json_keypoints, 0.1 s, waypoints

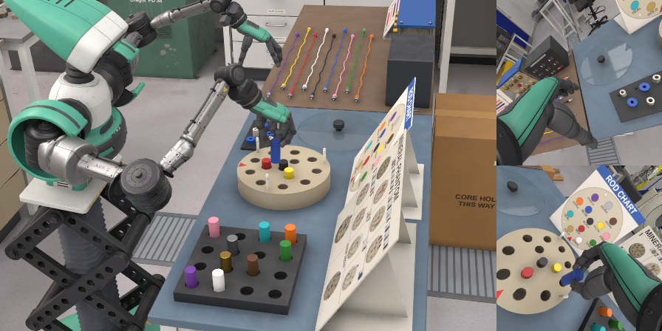R 558 -13 169, -1 0 -100, 94 33 -1, 18, tips 15 31 124, 24 63 126, 6 64 125, -10 43 56, -22 42 51. L 429 444 182, 0 0 -100, -99 -13 0, 96, tips 15 12 123, 21 -106 124, 4 -106 125, -13 -107 122, -28 -104 102. Base. Camera 849 -1539 1039, -20 83 -52, 98 20 -5
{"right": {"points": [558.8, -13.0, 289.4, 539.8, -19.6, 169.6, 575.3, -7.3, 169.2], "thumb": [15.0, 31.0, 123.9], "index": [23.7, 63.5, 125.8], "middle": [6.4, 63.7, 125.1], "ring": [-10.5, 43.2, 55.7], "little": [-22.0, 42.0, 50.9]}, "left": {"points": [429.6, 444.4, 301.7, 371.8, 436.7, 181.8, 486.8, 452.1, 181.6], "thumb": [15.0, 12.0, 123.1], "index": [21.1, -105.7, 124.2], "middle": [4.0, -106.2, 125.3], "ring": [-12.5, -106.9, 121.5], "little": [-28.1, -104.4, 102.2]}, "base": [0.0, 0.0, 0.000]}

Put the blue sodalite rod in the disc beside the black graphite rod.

{"right": {"points": [578.2, 62.8, 285.4, 567.3, 58.8, 165.4, 588.5, 67.3, 165.4], "thumb": [16.1, 43.1, 120.9], "index": [22.6, 55.6, 123.8], "middle": [6.4, 58.7, 123.1], "ring": [-10.7, 43.6, 55.4], "little": [-21.3, 41.2, 51.1]}, "left": {"points": [429.2, 445.3, 301.3, 371.5, 438.0, 181.4, 486.6, 452.3, 181.2]}, "base": [-0.1, -0.6, -0.001]}
